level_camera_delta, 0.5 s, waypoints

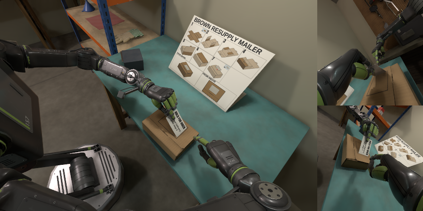R 176 509 166, -8 95 29, -27 -30 91, 0, tips 33 78 94, 29 110 122, 6 40 64, -10 38 59, -22 38 54. L 63 471 298, 55 62 -56, -49 78 38, 0, tips 16 -41 123, 17 -51 125, 6 -45 62, -10 -43 56, -22 -42 51. Base. Camera 591, 2 80 59, 100 -3 0

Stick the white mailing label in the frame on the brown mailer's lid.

R464509537500500500500t500500501i500500500m500499501r500500500l500500500 L489529511499501500500t503486494i503515494m500500500r500500500l500500500 B500500500
